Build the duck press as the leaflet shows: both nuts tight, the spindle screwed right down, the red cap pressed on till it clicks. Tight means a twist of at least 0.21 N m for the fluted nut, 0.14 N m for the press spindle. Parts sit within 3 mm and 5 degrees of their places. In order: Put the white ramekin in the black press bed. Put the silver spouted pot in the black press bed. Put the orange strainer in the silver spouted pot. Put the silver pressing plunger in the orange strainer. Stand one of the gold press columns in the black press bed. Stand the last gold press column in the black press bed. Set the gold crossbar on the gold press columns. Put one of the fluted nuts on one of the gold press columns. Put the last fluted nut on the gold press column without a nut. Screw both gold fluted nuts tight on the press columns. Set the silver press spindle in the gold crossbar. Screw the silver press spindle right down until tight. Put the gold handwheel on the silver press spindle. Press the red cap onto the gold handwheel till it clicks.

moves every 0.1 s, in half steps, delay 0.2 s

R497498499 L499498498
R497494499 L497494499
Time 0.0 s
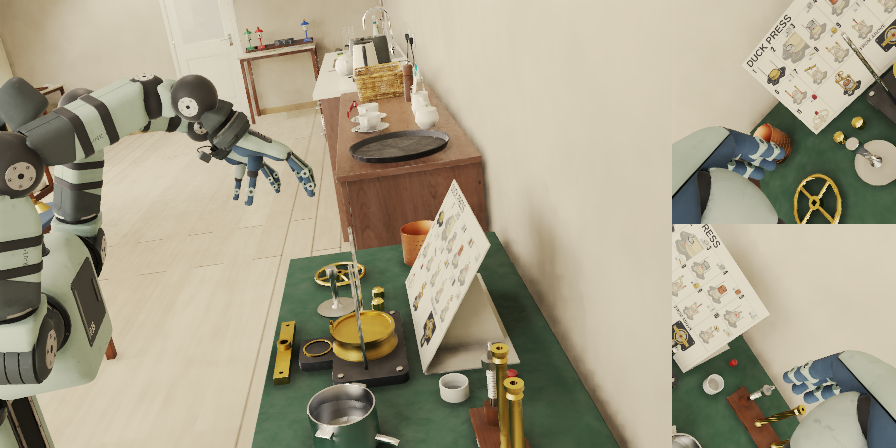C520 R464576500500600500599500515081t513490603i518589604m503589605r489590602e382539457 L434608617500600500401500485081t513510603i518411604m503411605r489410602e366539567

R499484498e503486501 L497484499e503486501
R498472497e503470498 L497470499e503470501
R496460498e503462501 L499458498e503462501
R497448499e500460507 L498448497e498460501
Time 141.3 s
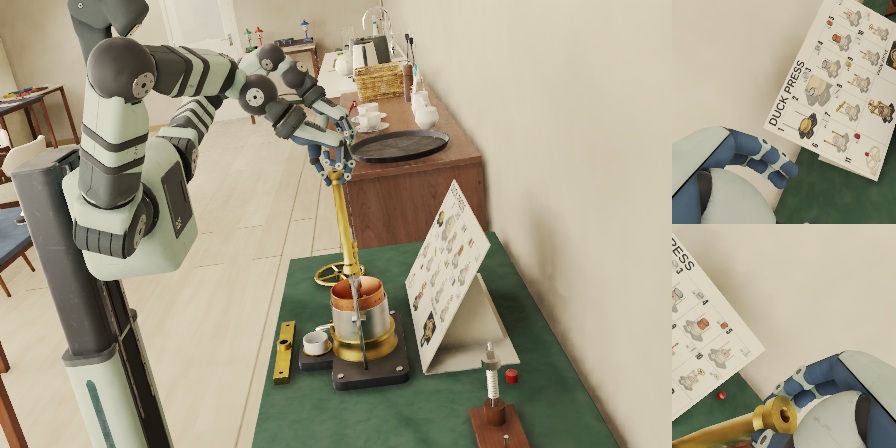C520 R486581530506600497600494499013t513527604i520553605m506551605r492536547e421517479 L485593649500600500410500543039t512486604i520435606m505435605r491466556e402556679

R496506498
R498504497
hold
R496498498
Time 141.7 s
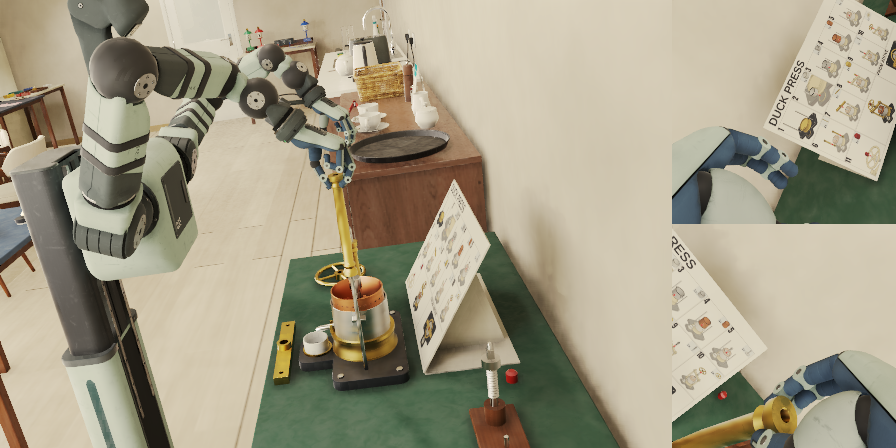C520 R486583530506600497600494499013t513527604i520553605m505550605r492536547e421517479 L485593649500600500410500543039t512486604i520435606m505435605r491466556e402556679

hold
hold
R497504502497500499500
R496516505
R497536502
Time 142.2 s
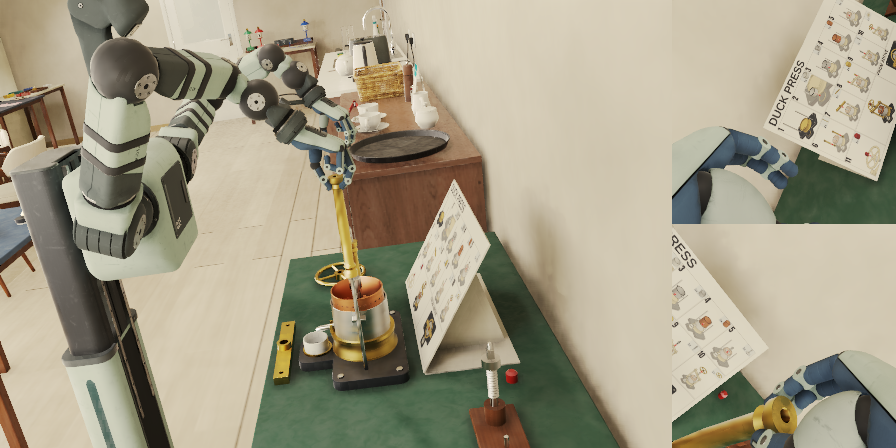C520 R486584530507600497600493499013t513527604i520553605m505550605r492536547e422517480 L485593649500600500410500543039t512486604i520435606m505435605r491466556e402556679

R496552498
R495560496
R496562498
R496560498e541522511
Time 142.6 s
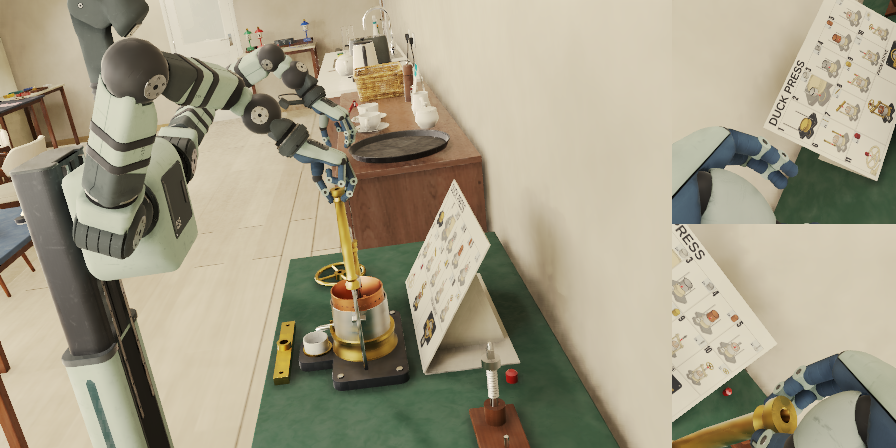C520 R486595530506600495600493499013t513527604i520553605m505550605r492536547e427519481 L485593649500600500410500543039t512486604i520435606m505435605r491466556e402556679

R496558498
R497560499
R497560499
R497558499m500498499
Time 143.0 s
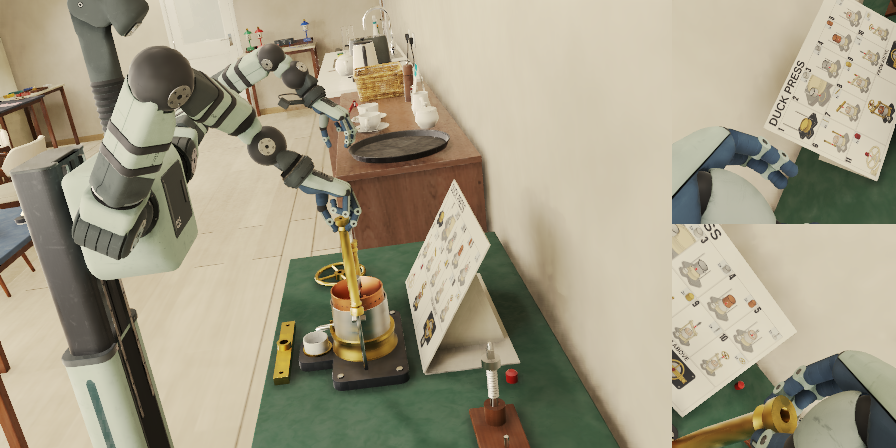C520 R486610531507600495600493499013t513527604i520553605m505550605r492536547e436524484 L485593649500600500410500543039t512486604i520435606m505435605r491466556e402556680

R497556499
R497558499
R499560498
R501558497
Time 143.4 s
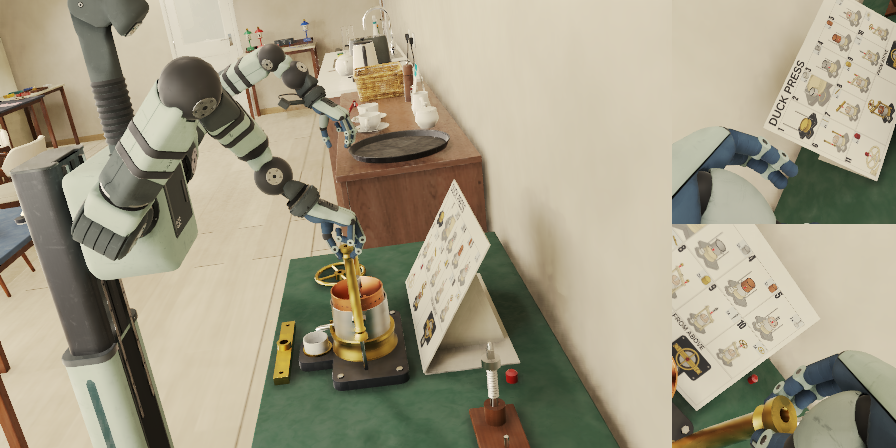C520 R486624531506600495600494499013t513527604i520553605m505551605r492536547e444530489 L485593649500600500410500543039t512486604i520435606m505435605r491466556e402556680

R499554496e533542513
R498538497e524534507
R496520498
hold
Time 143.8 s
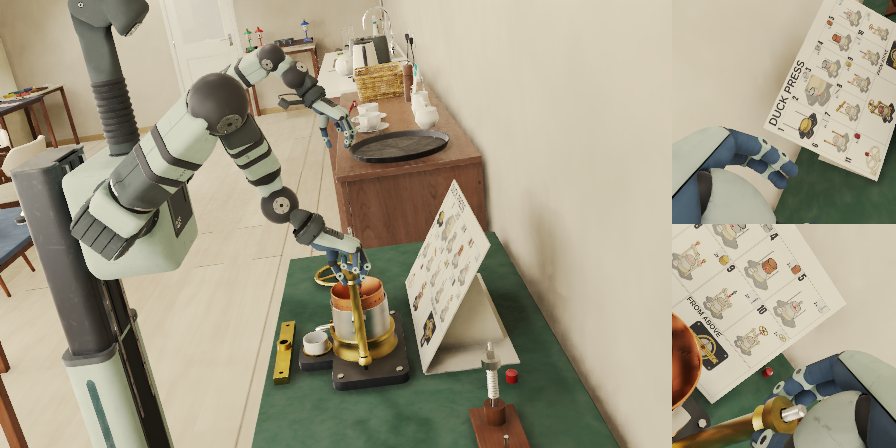C520 R486635531506600495600494499013t513527604i520553605m505550605r492536547e451538492 L485594649500600500410500543039t512486604i520435606m505435605r491466556e402556680

hold
hold
hold
R497500499t500506499i500496499m500499500
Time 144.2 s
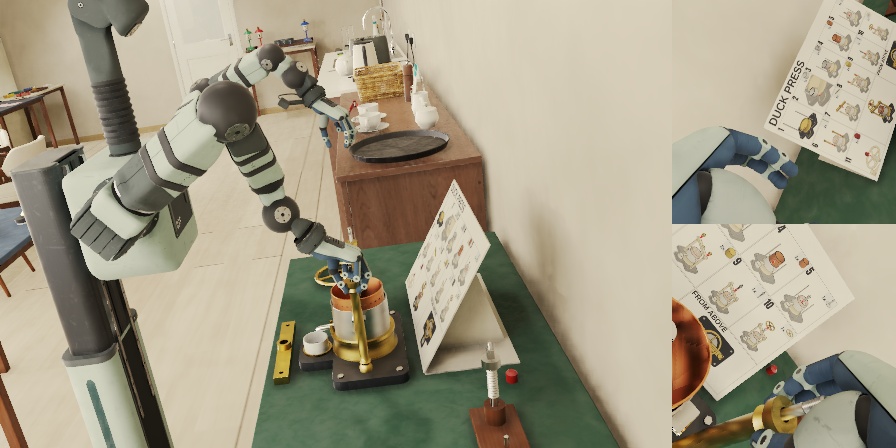C520 R486637531507600495600493499013t513526604i520553605m505551605r492536547e451538493 L485593649500600500410500543039t512486604i520435606m505435605r491466556e402556680

Rt500499500i500499500m500499500
Ri500501500m500501500
hold
Rt501500500i500501500m500502500
R498500497t500499500i500501500m500502500
Rt500495500i500505500m500505500
Rt500492500i500509500m500510500r500499504
Rt500490500i500510500m500511500r500498505
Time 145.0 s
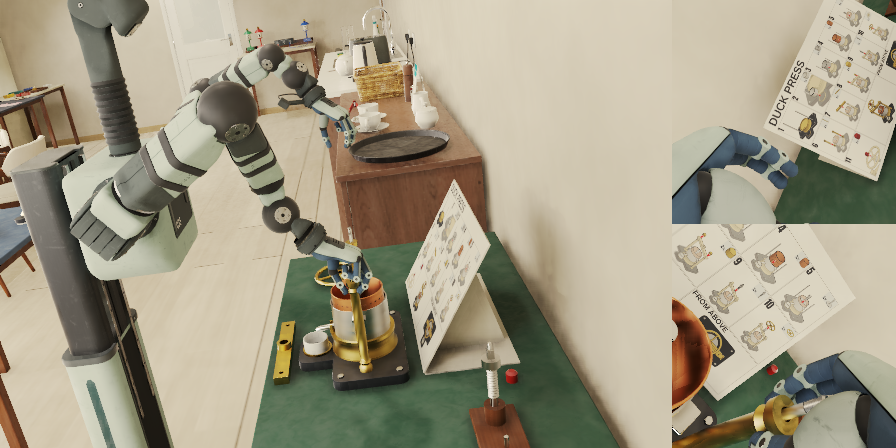C520 R486637531507600495600493499019t513524605i520556605m505554605r492536547e451538493 L485593649500600500410500543039t512486604i520435606m505435605r491466556e402556679

Ri500506500m500508500r500498506
Rr500499504
Rm500502500r500499503
hold
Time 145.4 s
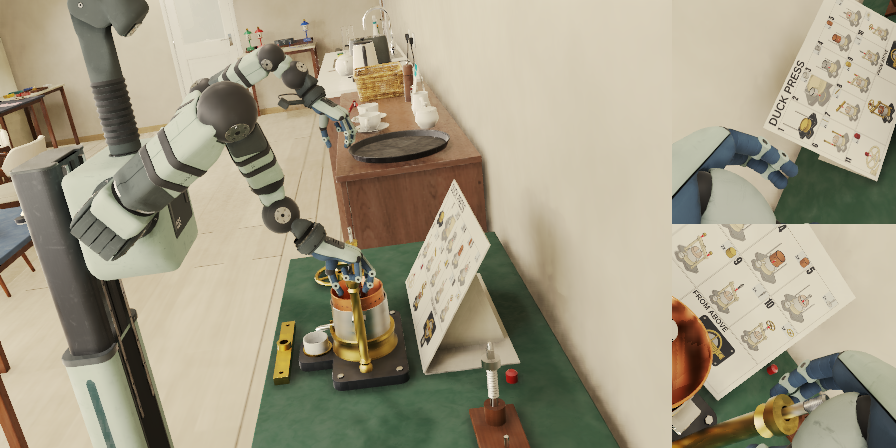C520 R486637531507600495600493499039t513514605i520566605m505565605r492534554e451538493 L485593649500600500410500543039t512486604i520435606m505435605r491466556e402556679

hold
R497486499
R497464499
R497450499
R496446498
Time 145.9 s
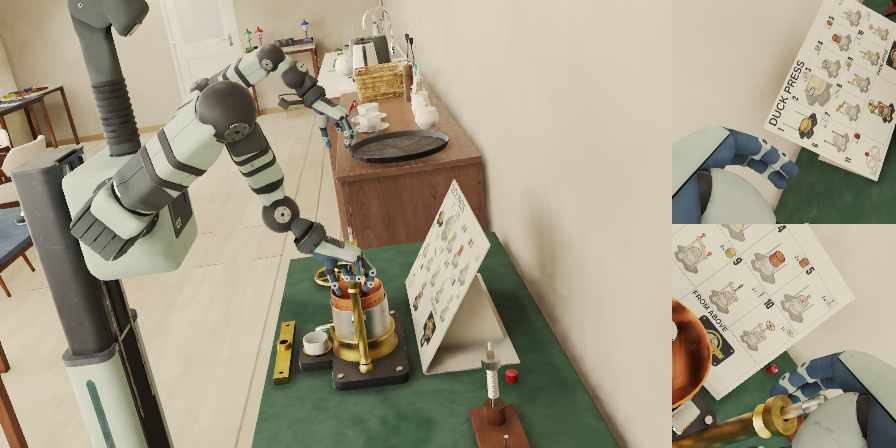C520 R486635531507600495600493499039t513514605i520566605m505566605r492533555e449536492 L485594649500600500410500543039t512486604i520435606m505435605r491466556e402556679

R498444497
R498444497
R498458497
R497480499
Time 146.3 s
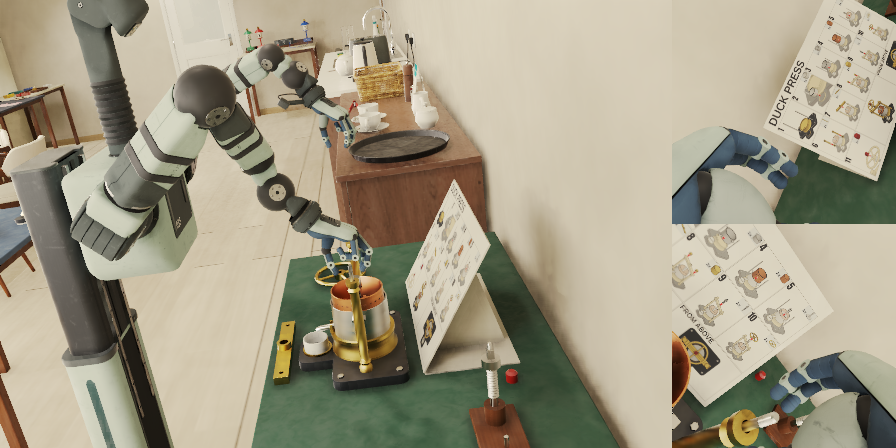C520 R486623531507600495600493499039t513514605i520566605m505566605r492533555e442528488 L485593649500600500410500543039t512486604i520435606m505435605r491466556e402556679

hold
R499500498
hold
hold
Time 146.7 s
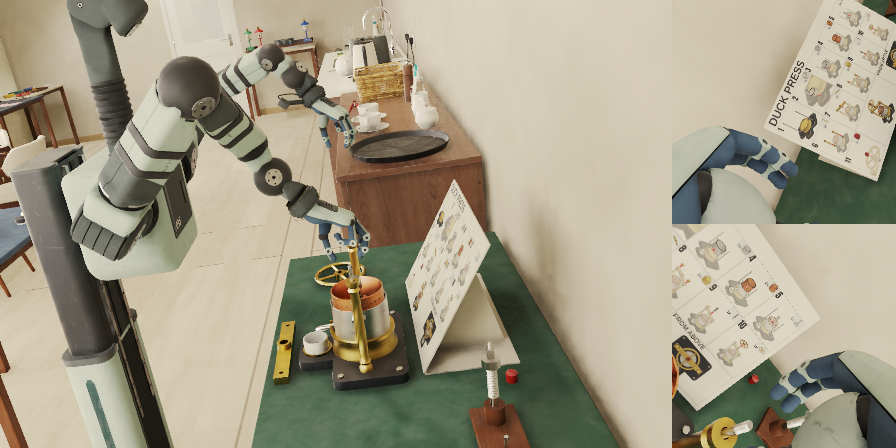C520 R486619531507600495600493499039t513514605i520566605m505566605r492533555e441527488 L485593649500600500410500543039t512486604i520435606m505435605r491466556e402556679

R498468497
R498440497e469480480
R496440498
R497452499
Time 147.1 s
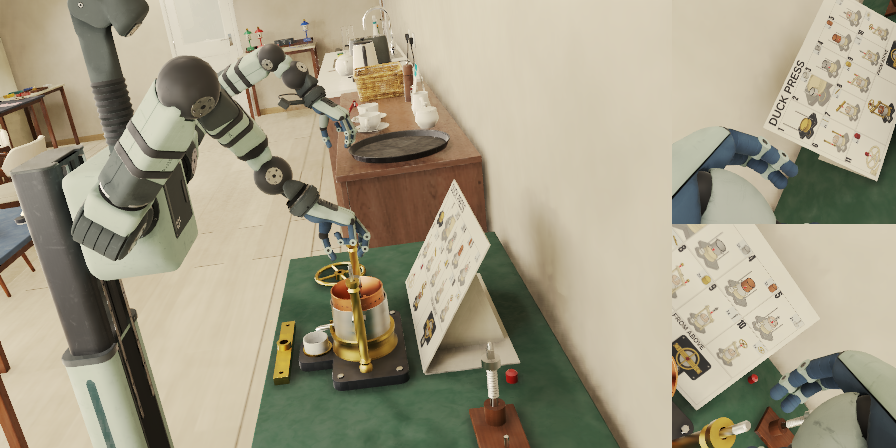C520 R486614531507600495600493499039t513514605i520566605m505566605r492533555e437525485 L485594649500600500410500543039t512486604i520435606m505435605r491466556e402556679

R500472500
hold
hold
hold
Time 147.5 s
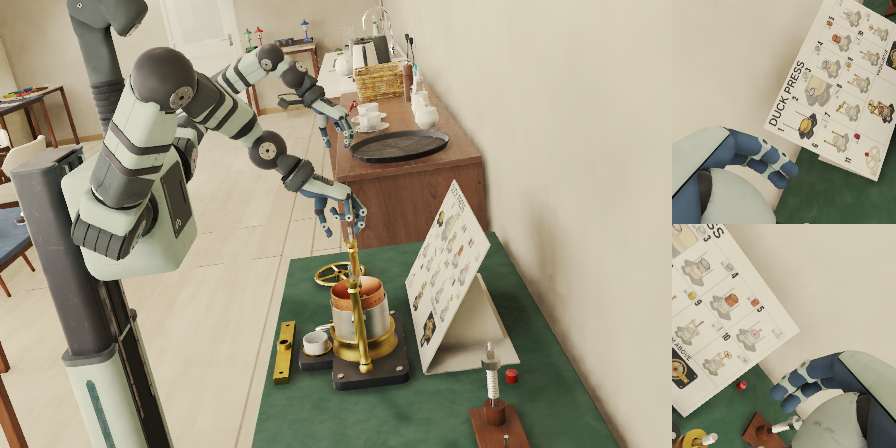C520 R486606531507600495600493499039t513514605i520566605m505566605r492533555e433522484 L485593649500600500410500543039t512486604i520435606m505435605r491466556e402556679

hold
B495506495
B486515486
B476525477
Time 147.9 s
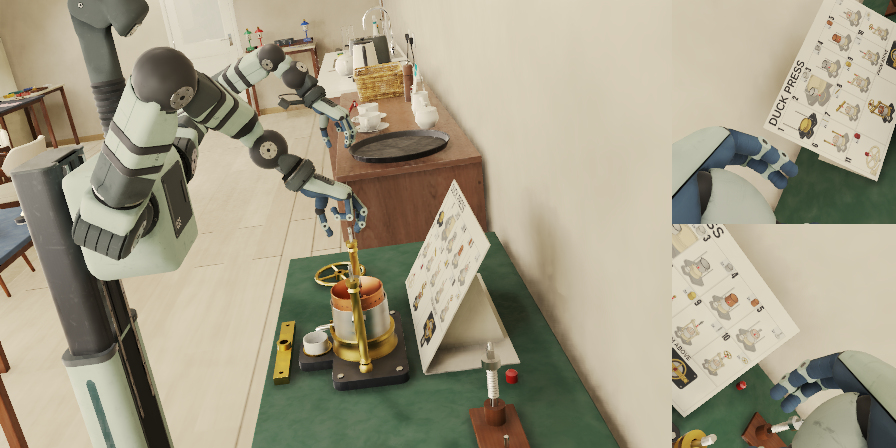C520 R486606531506600496600493499039t513514605i520566605m505566605r492533555e432522484 L485593649500600500410500543039t512486604i520435606m505435605r491466556e402556680

B468534470
B463540465
B462542463
B462542462
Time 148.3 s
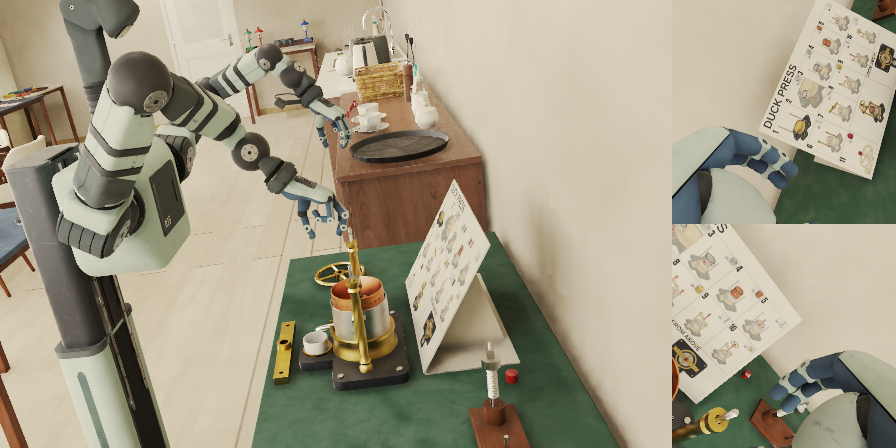C520 R472606534506600495599493491039t513514605i520566605m505566605r492533555e412522494 L481593652500600500413500550039t512486604i520435606m505435605r491466556e400556692

B465539465
B470533470
B478524478
B487514487
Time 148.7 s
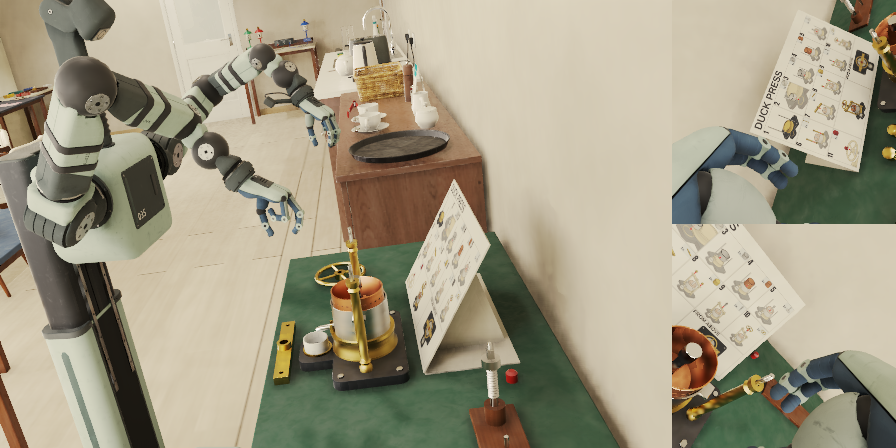C520 R453606543506600494598493480039t513514605i520566605m505566605r492533555e391522507 L475593659500600500419500559039t512486604i520435606m505435605r491466556e399555705

hold
hold
hold
hold
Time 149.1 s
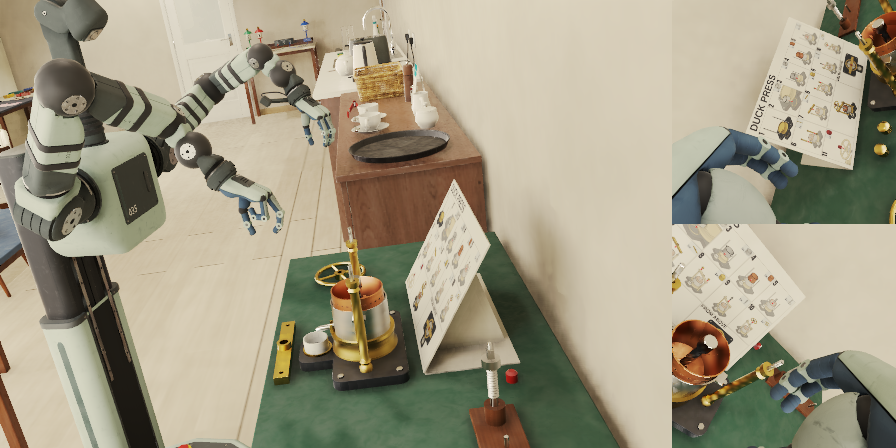C520 R448606545506600494597493477039t513514605i520566605m505566605r492533555e386523510 L473593661500600500421500562039t512486604i520435606m505435605r491466556e400555708

hold
hold
hold
hold
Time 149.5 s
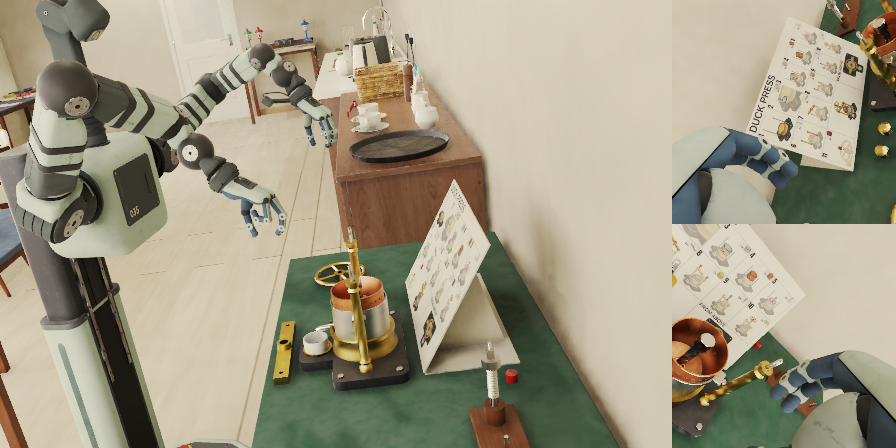C520 R448606545505600494597493477039t513514605i520566605m505566605r492533555e386522510 L473593661500600500421500562039t512486604i520435606m505435605r491466556e399556708

R499500496500500500500
hold
Rt500499500
Rt500495501i500505501m500503501r500500503
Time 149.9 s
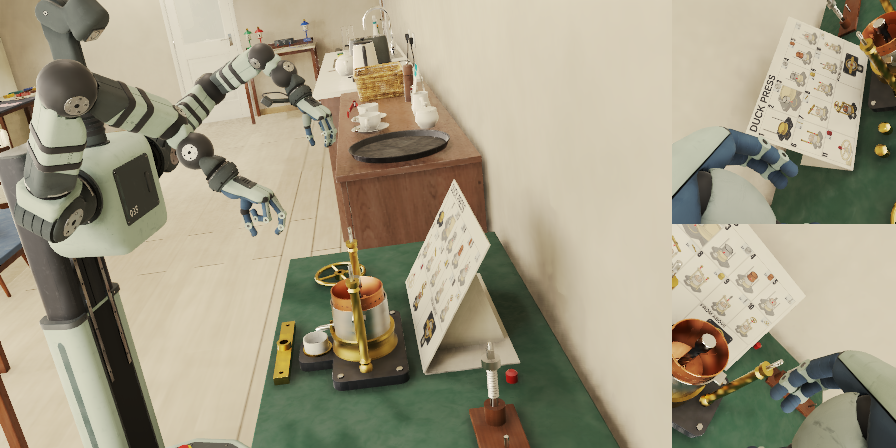C520 R448606544505600494597493477039t513514605i520566605m505566605r492533555e386522510 L474593660500600500421500562039t512486604i520435606m505435605r491466556e399556708

Rt500487501i499513501m500510501r499499516
Rt500481500i498520500m499518501r498517540
R498500497t500482498i498518498m498520500r497546543
Rm498514499r499550529
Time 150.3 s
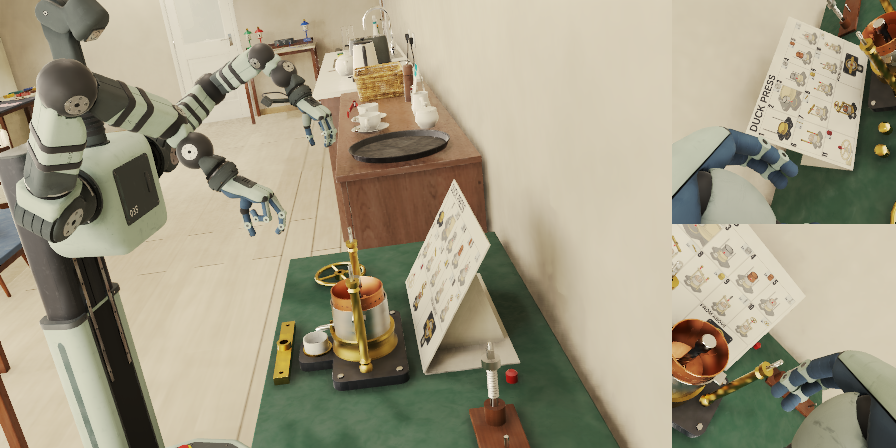C520 R448606545505600494597493477056t513505606i520575607m505572606r491532566e386522511 L474593660500600500421500562039t512486604i520435606m505435605r491466556e399556708

Rr500536507
Rm500502499r500519498
Rr500510498
R493506505t500502501i500497501m500498500r500500499
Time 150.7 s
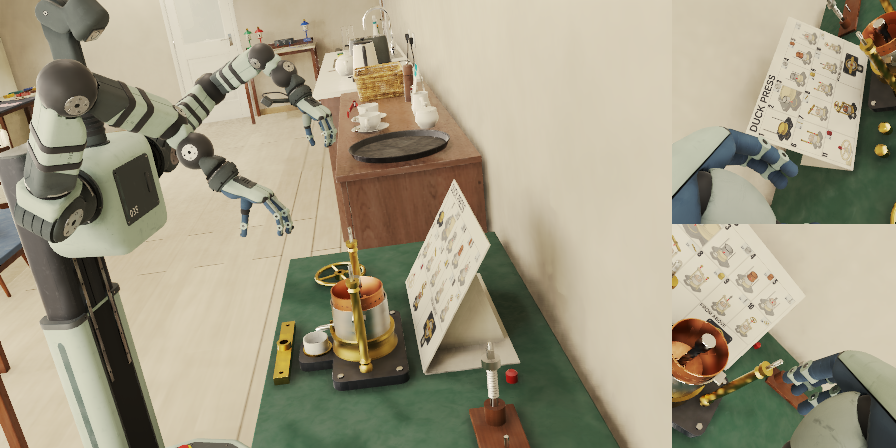C520 R448606545505600494597493477081t513490604i518588605m503589606r490583604e386522510 L474593660500600500421500562039t512486604i520435606m505435605r491466556e399556708

R486524519502496499500t500506501i500494501m500494500r500492500
R483548531501492497500t500509501i500491501m500491500r500489500
R487572533501492494500t500511501i500491500m500489500r500489500
R493590532502490496500m500489500r500489500
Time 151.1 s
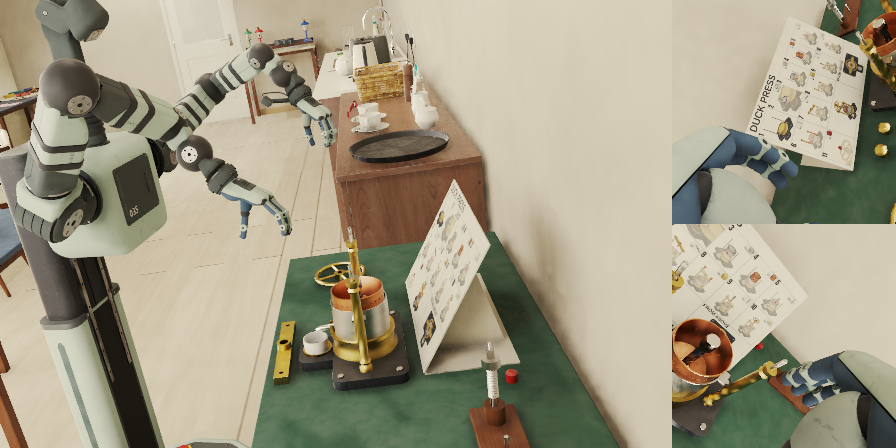C520 R446610548506600494597493479078t513493604i518582606m503585605r490583602e390523514 L473593660500600500421500562039t512486604i520435606m505435605r491466556e399556708

R495596528502490496500t500505499i500498498m500489500r500489500
R493600524502490496500t500504499i500497499m500489500r500495500e574568537
R492598520502490496500t500507499i500493499m500495500r500496500e569578530
R492598520501490494500t500502500i500500499m500500499r500499500e563582535
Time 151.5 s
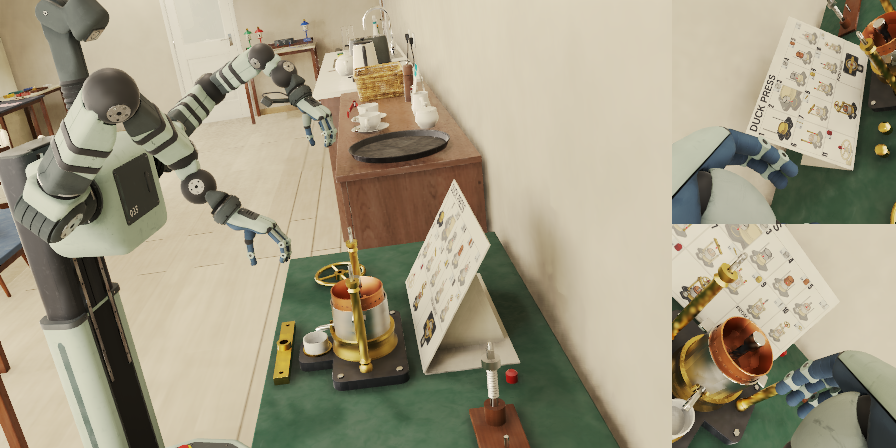C520 R445630555509599496599490486057t513504605i518575606m503571605r490569602e405534523 L474594660500600500421500562039t512486604i520435606m505435605r491466556e399556708

R491598523501490494500t500504500i500499500m500498500r500498500
R490596524502488496500t499500500i500498500m500498500
R488594525502488496500t500503499i500494500
R487588523502490496500t500504500
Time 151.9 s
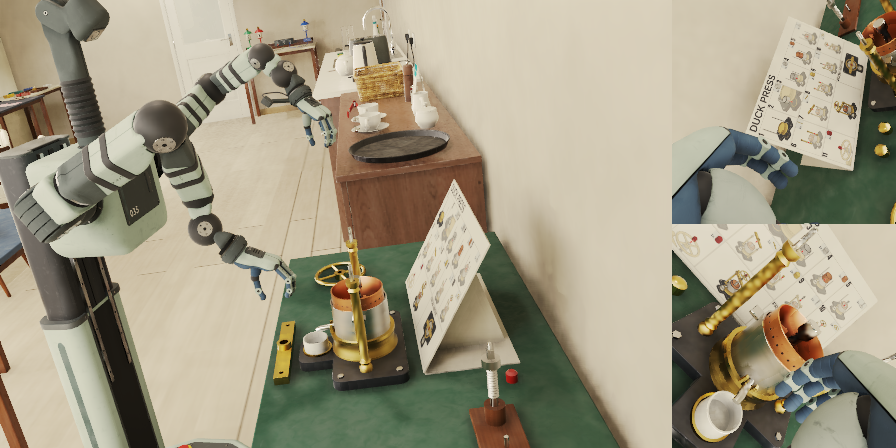C520 R444655561513599498599487495047t513509605i518571605m503567605r490567602e418553530 L474593660500600500421500562039t512486604i520435606m505435605r491466556e399556708

R486574519502492496500t500504500i500498500m500498500
R492550513t500501500m500499500
R495524506t500501500m500501500
Ri500499500m500501500
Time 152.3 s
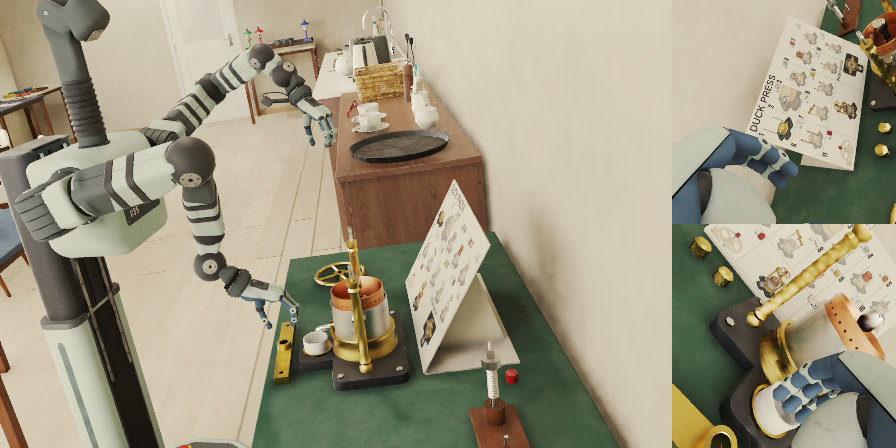C520 R442670565515599500599485501041t513512605i518566605m503565605r490566602e422569535 L474593660500600500421500562039t512486604i520435606m505435605r491466556e399556708

hold
hold
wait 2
R500498500
hold
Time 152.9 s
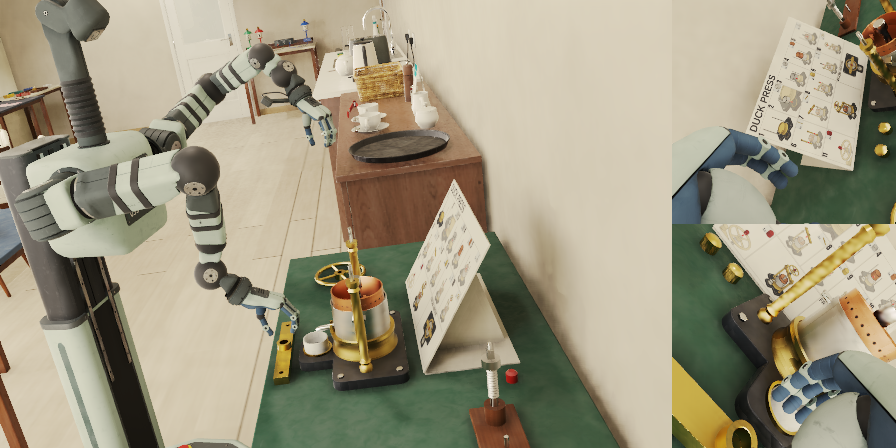C520 R442672565515599500599485501041t513513605i518566605m503566605r490566602e422570536 L474593660500600500421500562039t512486604i520435606m505435605r491466556e399556708

hold
R492518496
R487536495
R491538497
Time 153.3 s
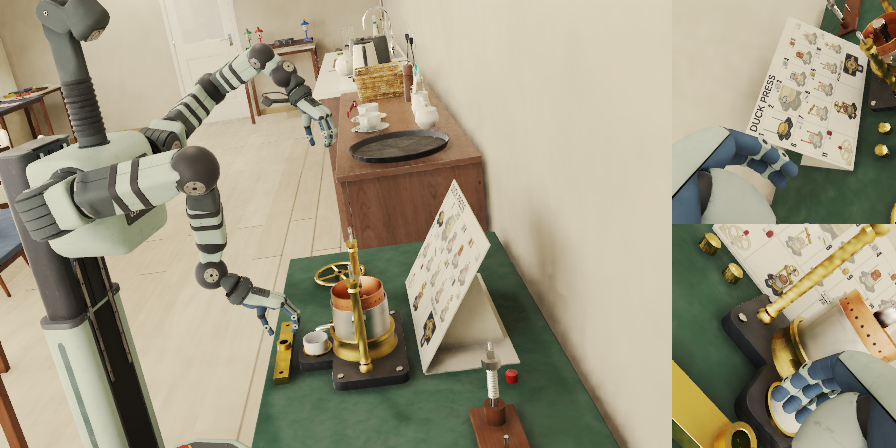C520 R442673565515599500599485501041t513513605i518566605m503566605r490566602e422571536 L474593660500600500421500562039t512486604i520435606m505435605r491466556e399556708

R493534497
R495534496
R496530498
R497518499
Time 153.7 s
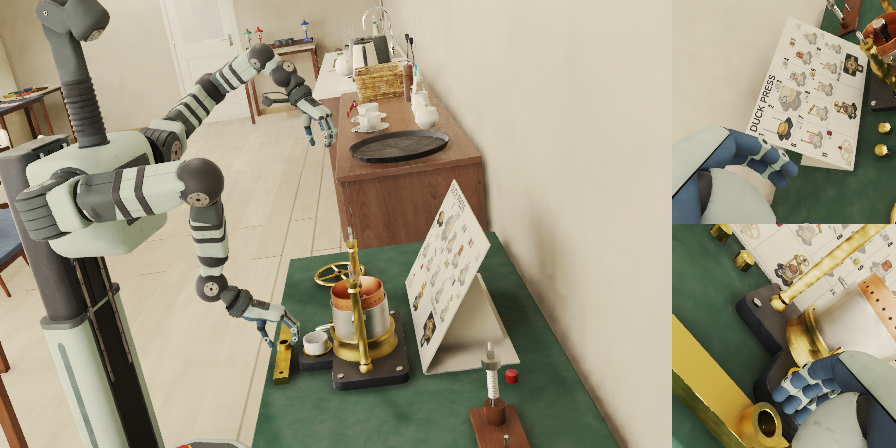C520 R440682565515599500599485501041t513513605i518566605m503566605r490566602e423578537 L474593660500600500421500562039t512486604i520435606m505435605r491466556e399556708

hold
hold
R500498500
R501496502
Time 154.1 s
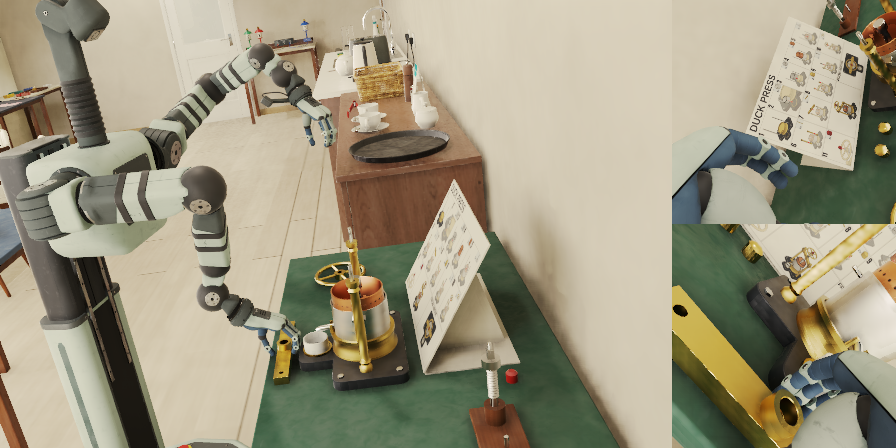C520 R440685565515599500599485501041t513513605i518566605m503566605r490566602e423580538 L474593660500600500421500562039t512486604i520435606m505435605r491466556e399556708

R501496502
R500498500
hold
hold
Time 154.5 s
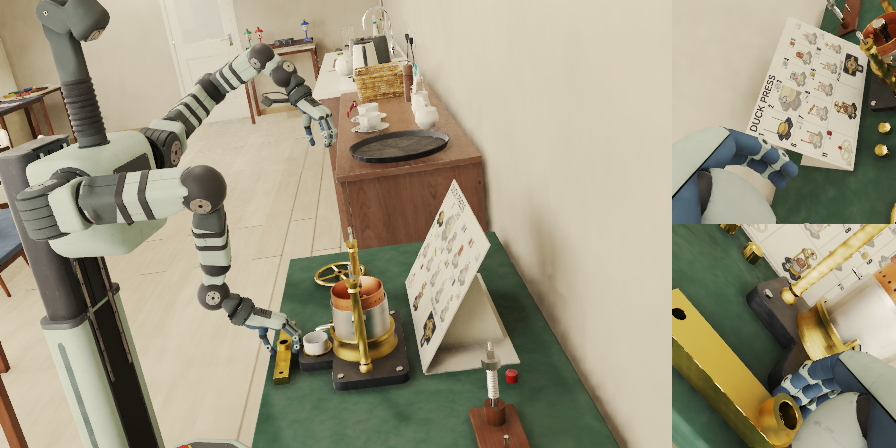C520 R441684565515599500599485501041t513513605i518566605m503566605r490566602e423579538 L474593660500600500421500562039t512486604i520435606m505435605r491466556e399556708

Rt500503500i500497500m500497500r500496500
Rt500505500i500495500m500495500r500495500
Rt500505500r500495500
Rt500505500i500495500m500495500r500495500
Rt500504500i500495500m500495500r500495500
Rt500502500i500501500m500501500r500500499
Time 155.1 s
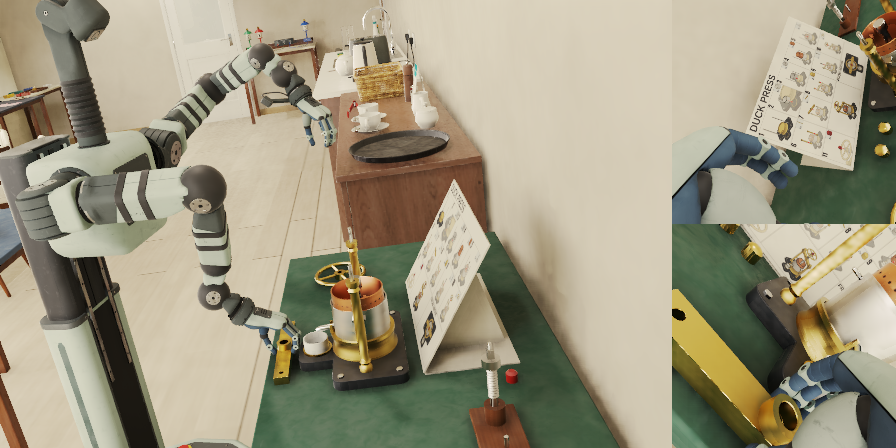C520 R441684565515599500599485501032t513517605i518562605m503562605r490562602e423579538 L474593660500600500421500562039t512486604i520435606m505435605r491466556e399556708

Rt501512497i500494499m500497499r500497499
Rt502525492i499487496m500493497r500496499
Rt503532487i499481494m500489496r500495499
Rr500494499
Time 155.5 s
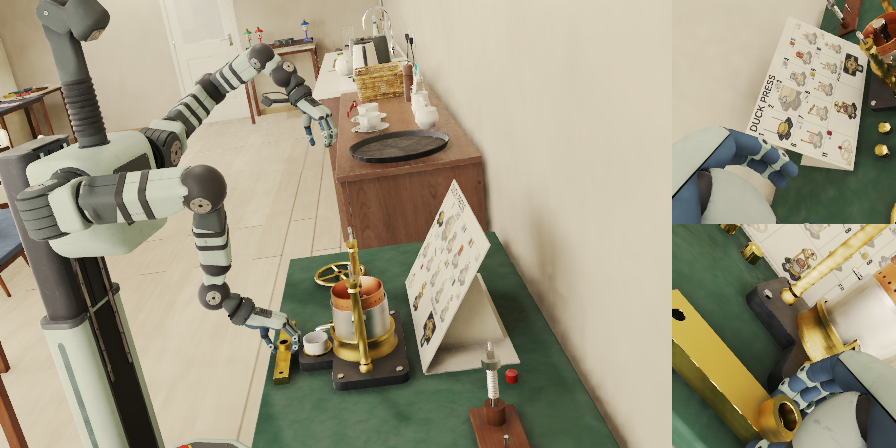C520 R441684565515599500599485501027t513521604i517560605m503560605r489561602e423579538 L474593660500600500421500562039t512486604i520435606m505435605r491466556e399556708

Rt503531487i500480494m501488496
R499494498
R499488498
R499474498
R500456500
R501454502i499482494m500490497r501495499
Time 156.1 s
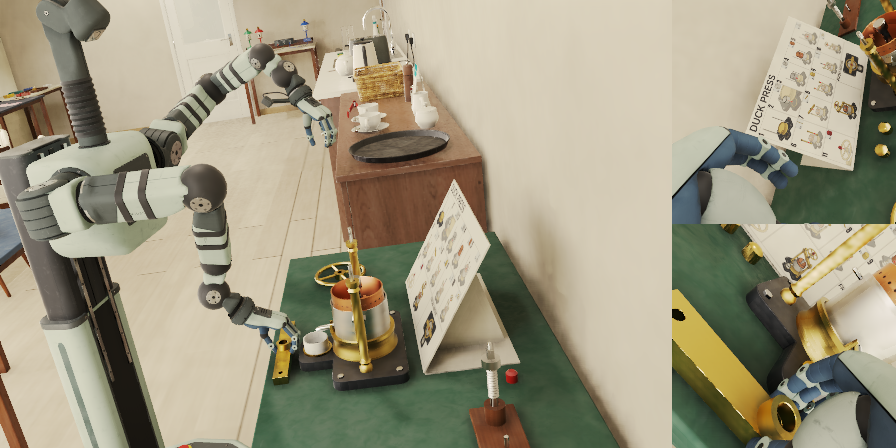C520 R441683565515599500599485501026t514520605i518559605m504559605r489559602e423578538 L474594660500600500421500562039t512486604i520435606m505435605r491466556e399556708

R498464501
R497482499
hold
hold
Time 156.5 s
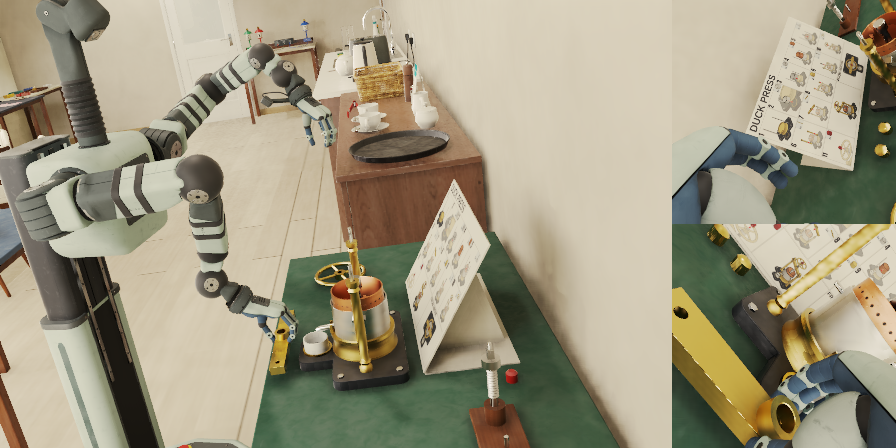C520 R441677565515599500599485501026t514520605i518559605m504559605r490558602e423574536 L474593660500600500421500562039t512486604i520435606m505435605r491466556e399556708

hold
hold
R496492501
hold
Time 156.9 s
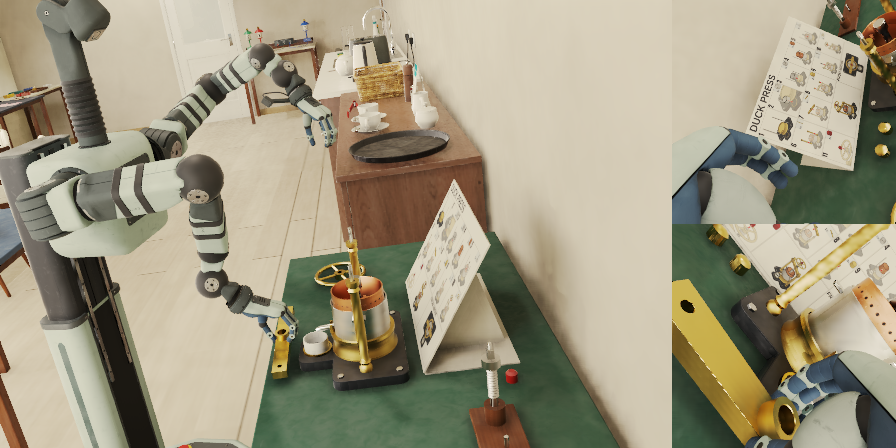C520 R441677565515599500599485501026t514520605i518559605m504559606r490556602e423574536 L474593660500600500421500562039t512486604i520435606m505435605r491466556e399556708

hold
hold
R505462497
R513430494497500499500
